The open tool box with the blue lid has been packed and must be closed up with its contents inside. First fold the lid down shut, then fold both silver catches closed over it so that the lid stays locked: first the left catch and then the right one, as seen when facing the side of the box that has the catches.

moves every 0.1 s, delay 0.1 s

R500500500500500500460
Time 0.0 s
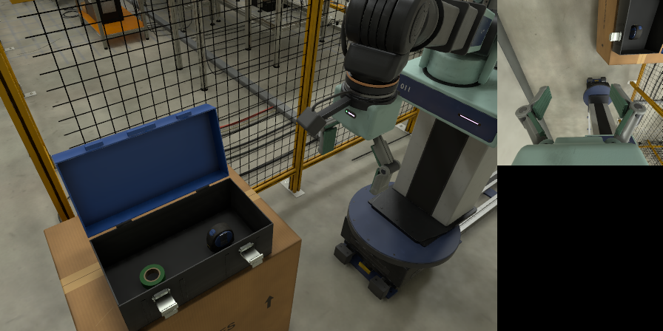C540 R539593358500600500444500583096e554544377

R498501502500500500460
R494502504500500500460
R488503509499500499460
R481505514499500499468
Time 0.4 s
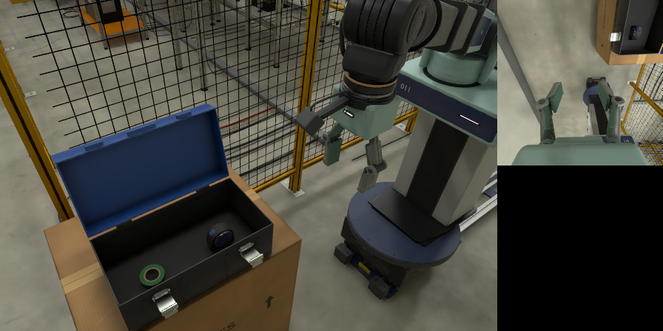C540 R538594358500600500444500583051e553544377

R473506521498500499500
R465508528498500499500
R458509532498500499500
R454509534497500498500
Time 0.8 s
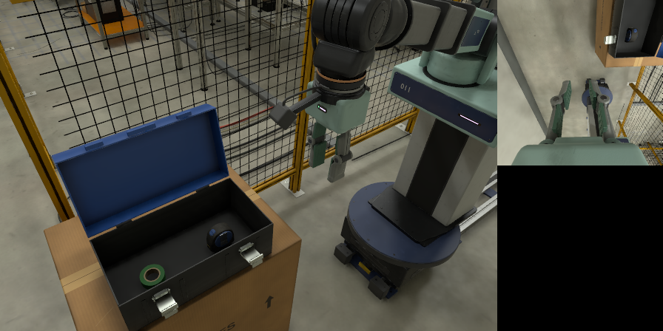C540 R530596365501600498444502583032e547546382

R452510534
R451511536497500498500
R451512537
R450513538497500498500
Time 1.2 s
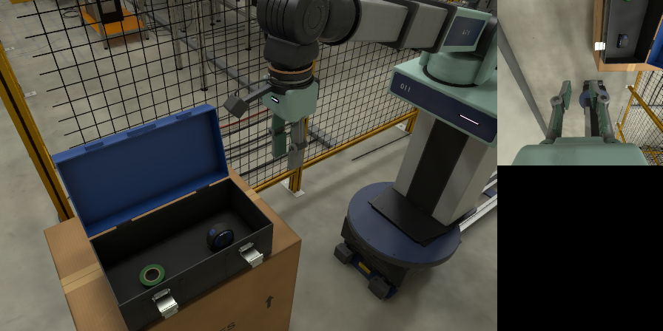C540 R515599375503600495445506583032e533548392

R450512539
R450512540497500499500
R451511541497500499500
R452511541497499498500
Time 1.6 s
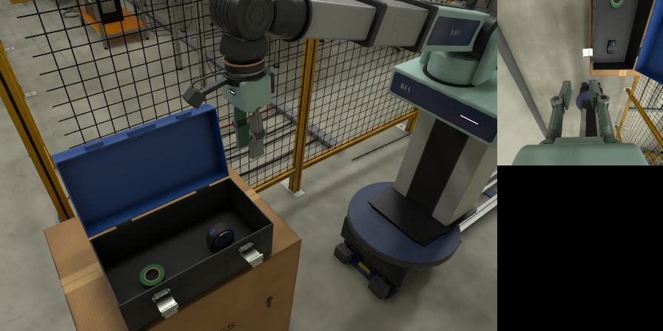C540 R499603387505600492445509583032e518552404

R452511541497499498500
R452512541497500498500
R452512539
R451512538498500499500
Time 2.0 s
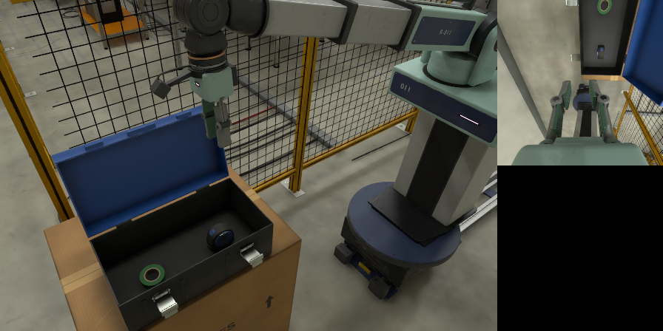C540 R484606399508599489444514582032e503555416

R451511538498500499500
R450511539497500498500
R451511540497500498500
R451513540497500498500
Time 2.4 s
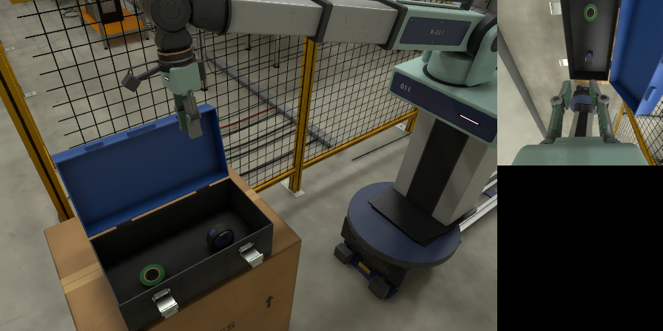C540 R469610411509599486445517582032e488558427

R451514540497500499500
R452514540497500499500
R452513539497500499500
R453511538498500498500
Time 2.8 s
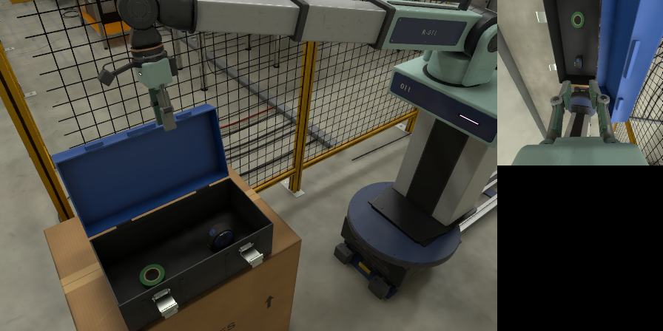C540 R454614423511598483445521581032e473562439

R457510534498500498500
R463508528
R471506522498500499500
R478503515
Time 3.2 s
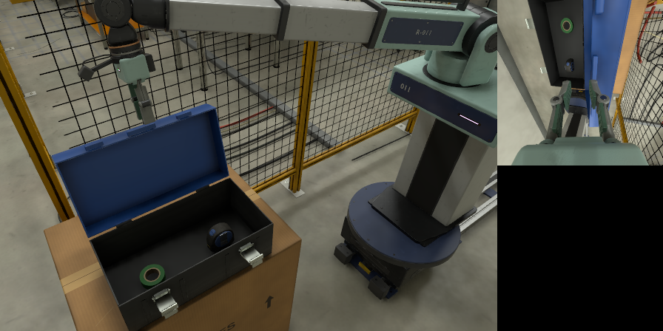C540 R440617433513597481445524580032e458565449

R485502510
hold
hold
hold
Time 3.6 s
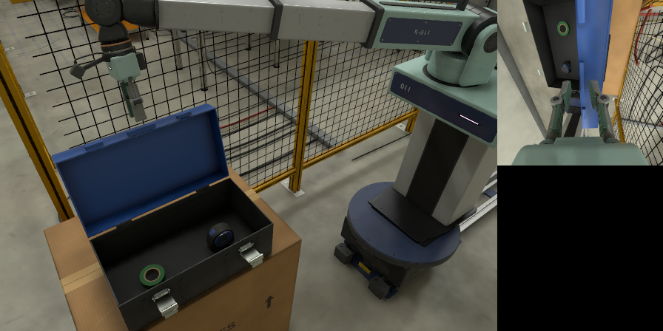C540 R436618436514597479445525580032e452566453

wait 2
R500501500
R500503499
R500505499
R500507499
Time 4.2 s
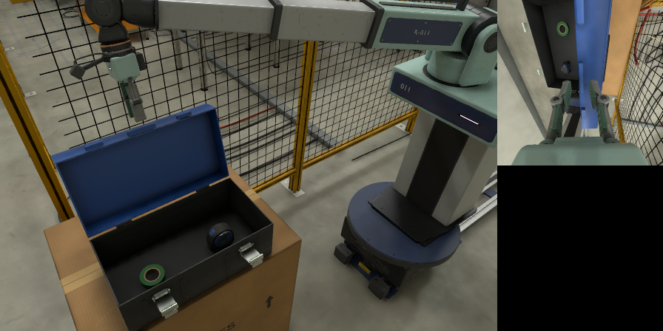C540 R436618436514597480446525580032e452566453

R501507499
R501508499
R501508499
R501508499
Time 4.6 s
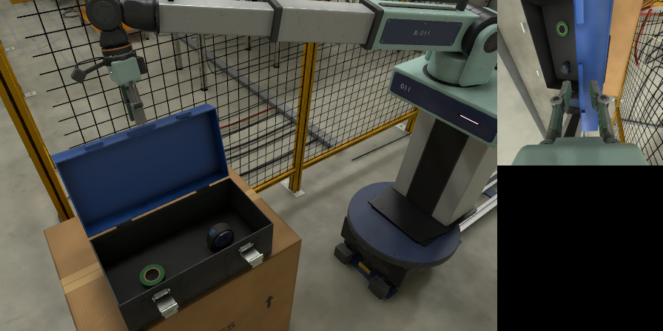C540 R436620435514597480446525580032e452568453

R501508499500499500500
R501508499
R501508499
R501508499
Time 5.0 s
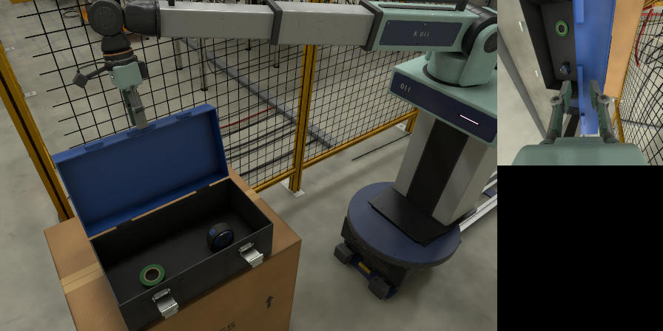C540 R436623435514597480445525580032e452570452

R500508499
R500507499
R500507499
hold
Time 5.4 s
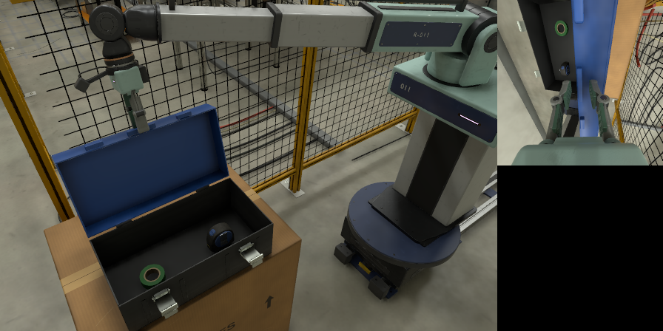C540 R436625435514597480445525580032e453572452

hold
hold
hold
R500500500500500500468
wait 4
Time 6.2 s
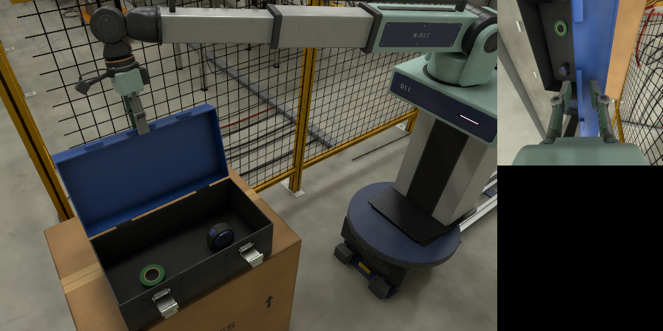C540 R436626435514597480445525580032e453573452

hold
hold
hold
hold
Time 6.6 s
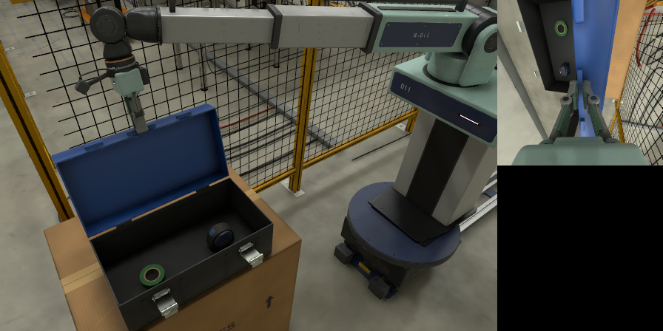C540 R436626435514597480445525580008e453573452

hold
R501500498501500501500
R502499496502500502500
R504498493504500503500
R507497489506500504500
R510496485508500505500
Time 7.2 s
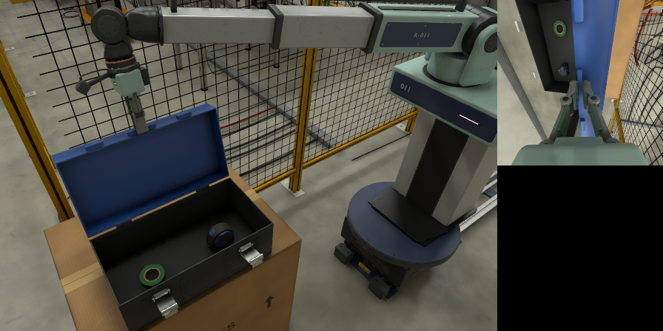C540 R437626434512598482445522581008e454573451

R512496482509500506500
R515496479511499507500
R516497477512499508500
R517498475512499508500
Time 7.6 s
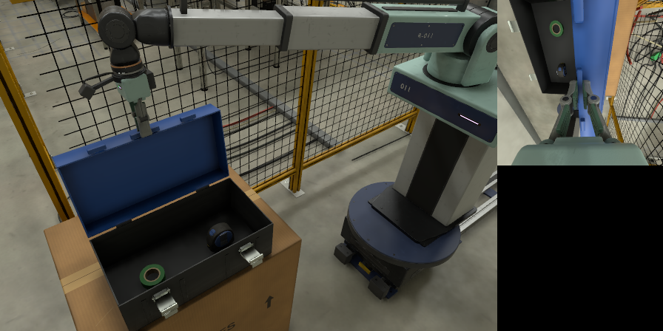C540 R441624428505600492444510582008e460571442

R516500474512499508500
R516502473512500508500
R516503473513500508500
R516504473513499508500
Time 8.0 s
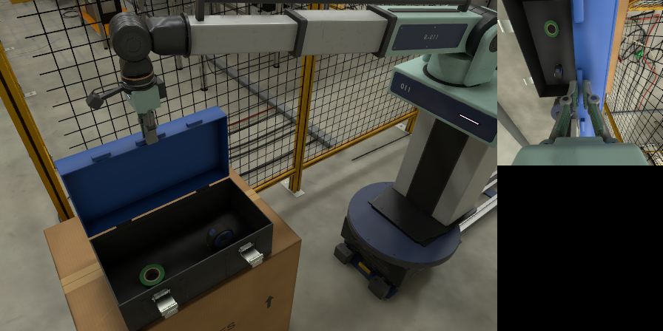C540 R446624420496600505444494582007e470570429

R516505474513499509500
R517502475512499508500
R517503475512500508500
R517505475512500508500
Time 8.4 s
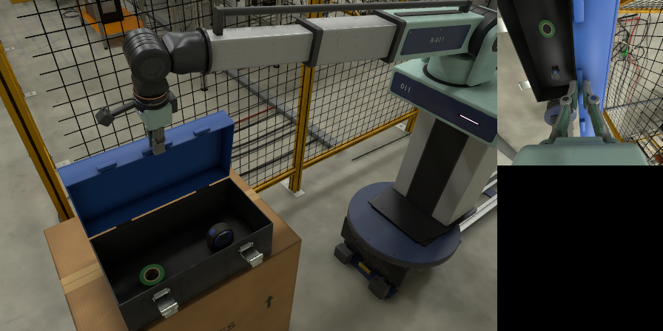C540 R452625412486597520445476580008e482573412

R517506476513500508500
R517507475513500508500
R518508475513500508500
R518510476513500508500
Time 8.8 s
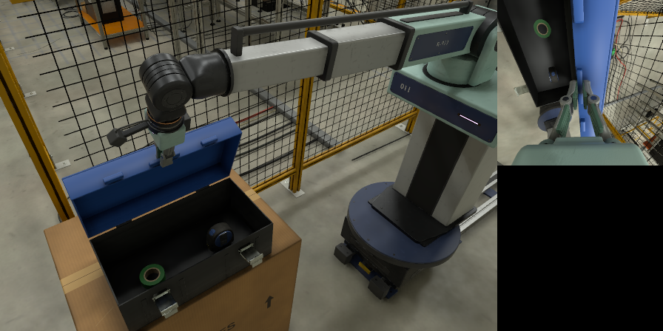C540 R456627405478592531448462576008e489576402

R517511476513500508500
R516512477512500508500
R515514478512500508500
R514515478513500508500
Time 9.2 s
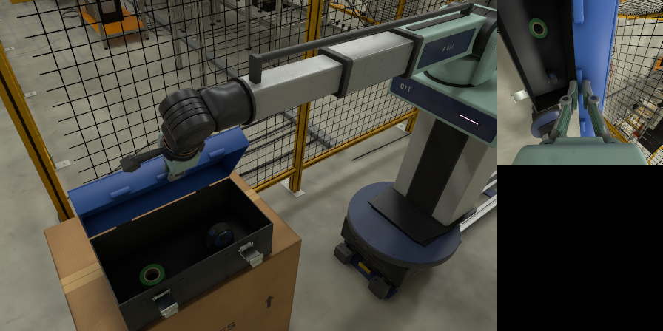C540 R461631398470585543452447570008e497583390

R514516478513500508500
R513517479513500508500
R513519480513500508500
R512520480512499508500
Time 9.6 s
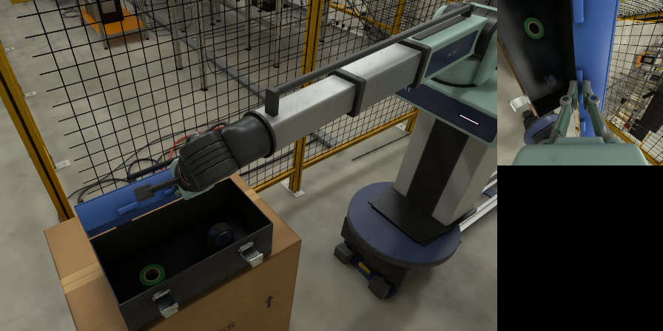C540 R465636392463575554458434562008e505592378

R511521480512499508500
R510521482512500508500
R509520484512500508500
R507518487510500507500
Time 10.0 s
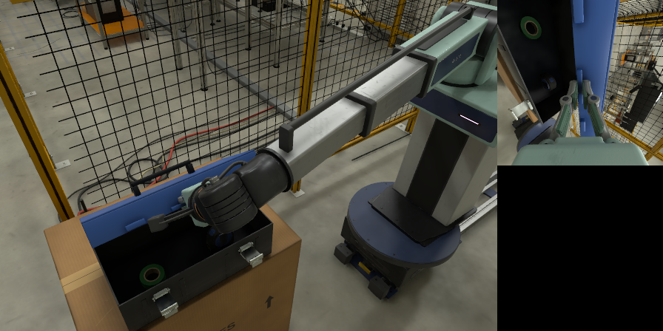C540 R469643386456564563464423553008e511604369

R505516489509500506500
R503511493506500504500
R502508495505500503500
hold
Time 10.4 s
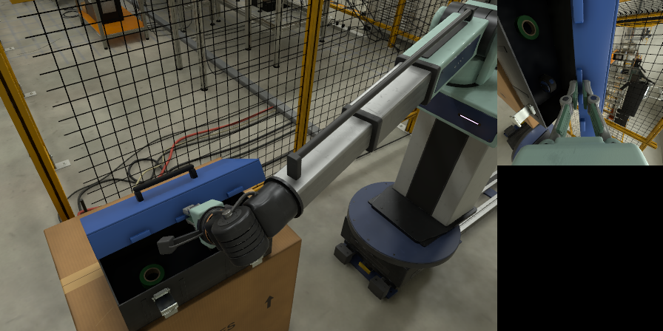C540 R471647383453555569469416545008e515613362

hold
hold
R499500500
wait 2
R500501499501500500500
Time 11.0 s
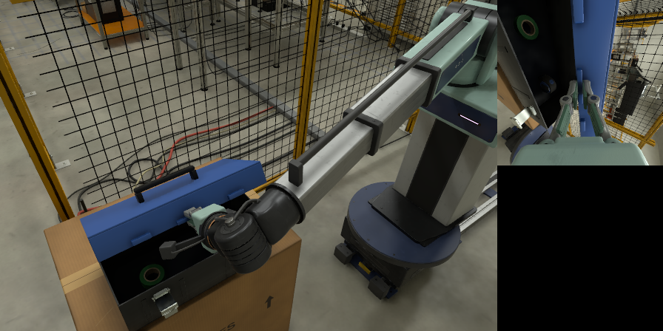C540 R472648383452553570470415544008e516616361

R501503498502500501500
R502506497503500502500
R503509495505500503500
R504514493507500505500
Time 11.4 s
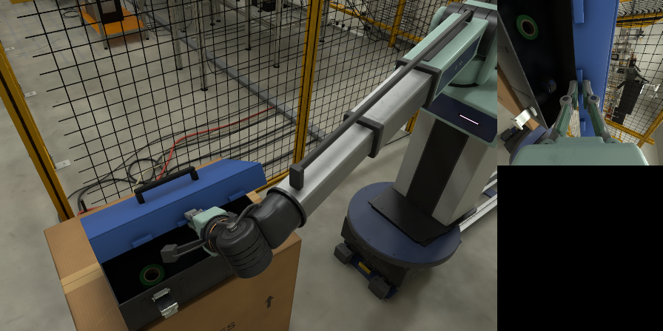C540 R472650382451551571471414542008e517617360

R505518492509500506500
R506521491511500507500
R506524491512500507500
R505526492512500508500
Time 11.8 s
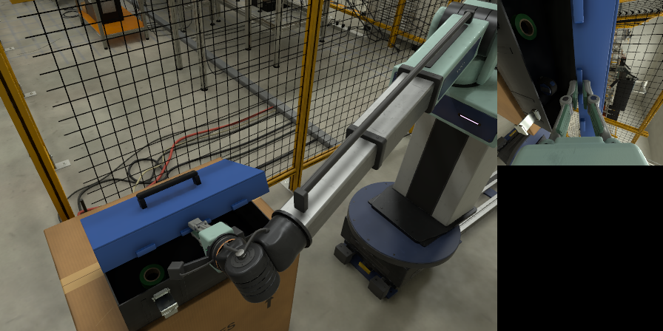C540 R474655379448541575477409534008e519626356

R505527493512500508500
R504528494512500508500
R503529495512500507500
R502529496511500507500
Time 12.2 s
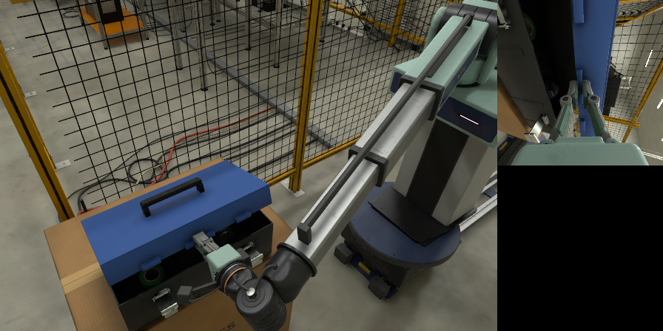C540 R476663377445526580486403521008e522641350

R501527497511500507500
R499523499510500506500
R498519500508500505500
R498514501506500504500
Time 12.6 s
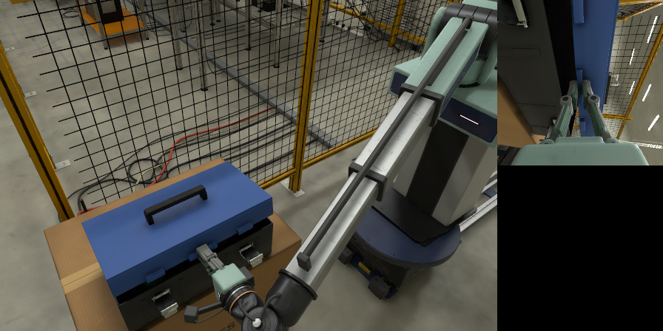C540 R477671375444512582493401510008e524655347

R499510502505500503500
R499506502
hold
hold
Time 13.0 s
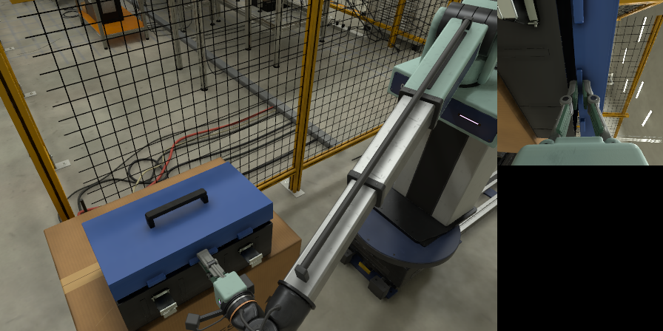C540 R477675375444506582496400505008e523663346

hold
hold
R498501502501500500500
R499503502502500501500
R499505502
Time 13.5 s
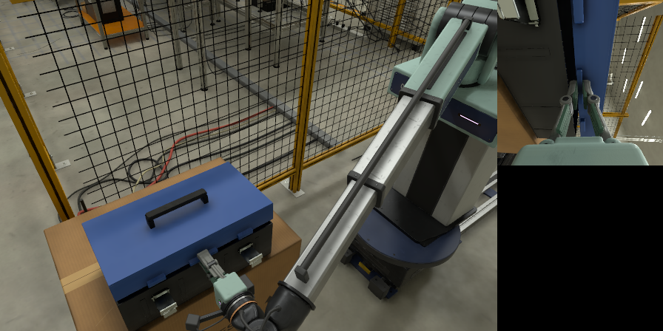C540 R477675375444506583497400505008e523663346

R499505502502500501500
R499505502502500501500
R499504502502500501500
R499504502502500501500
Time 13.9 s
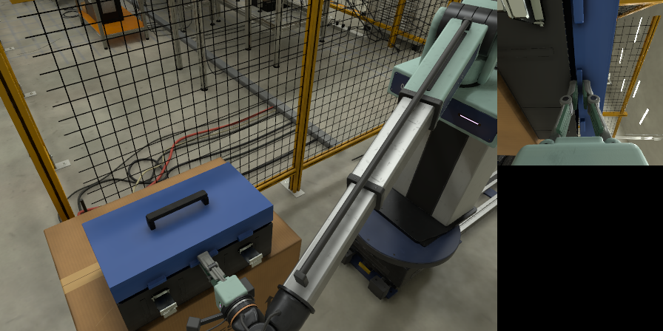C540 R477677375444503583498400502008e523666346

R499503502502500501500
R499502502
R499502502502500501500
R499502502
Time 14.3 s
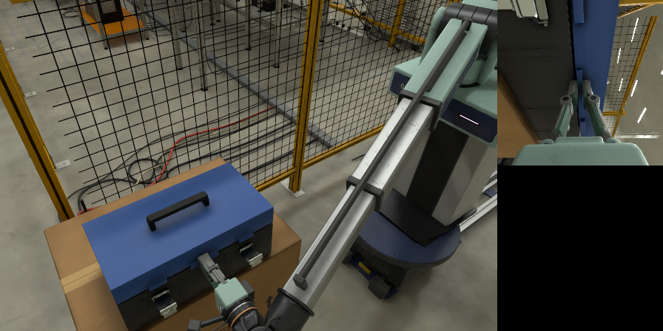C540 R477678375444501583500400501008e523669346

R499502502
R499502502
R499501502501500500500
R499501502
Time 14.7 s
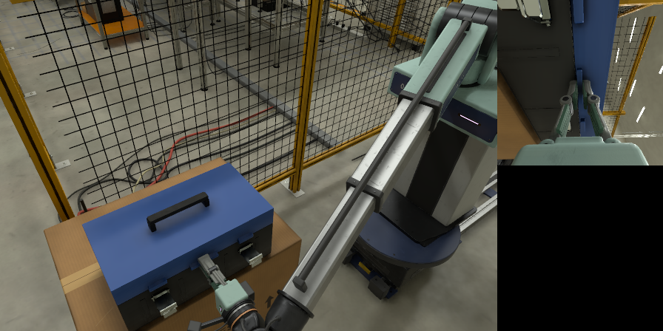C540 R477679375444499583500400499008e523670346

hold
hold
R500497500500500500500
hold
hold
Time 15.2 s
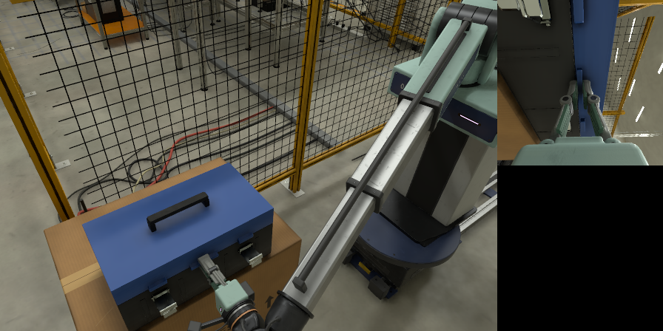C540 R477679375444499583501400499008e523671346

hold
hold
hold
R500502500500500500514
R500502500500500500513
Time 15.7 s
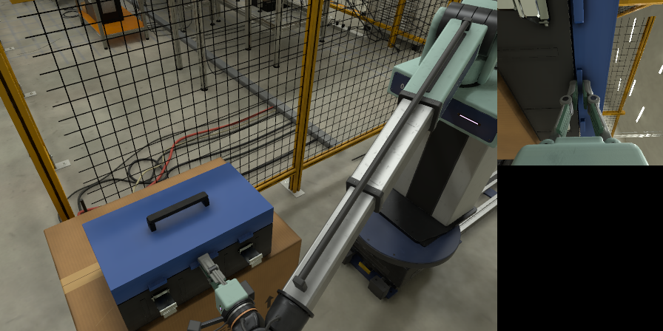C540 R477678375444499583500400499008e523670346

hold
hold
hold
hold
R502502495
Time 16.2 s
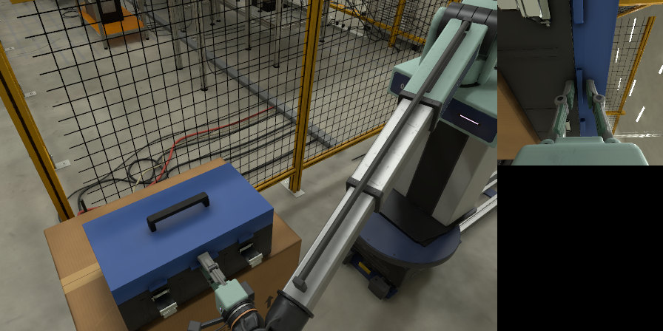C540 R477679375444499583500400499021e523670346

R505504491499500499500
R507504486
R508502485498499499500
hold
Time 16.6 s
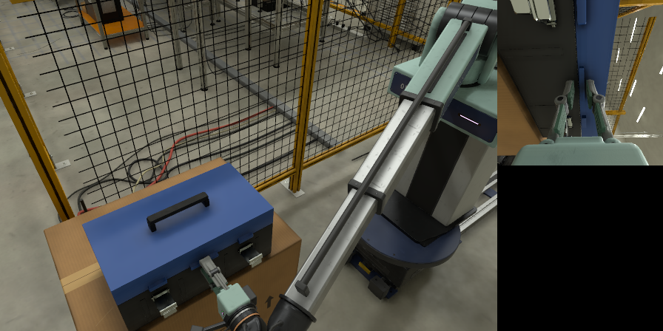C540 R479680371444500583500400500021e525671343

R503500493
hold
hold
R500500500
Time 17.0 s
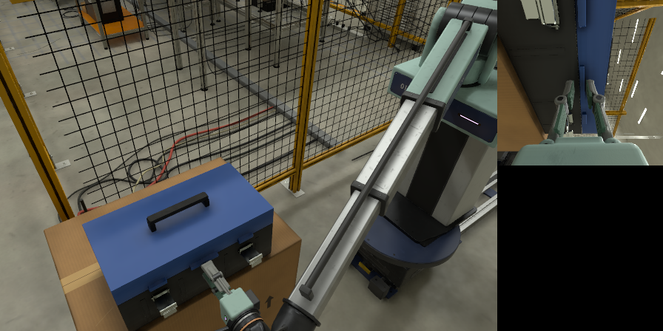C540 R479680370443501582499400501021e526670341

hold
R500501500500500500479
R499504499499500499500
R498509496498500499500
R496517493496500497500
R494523490494499496500
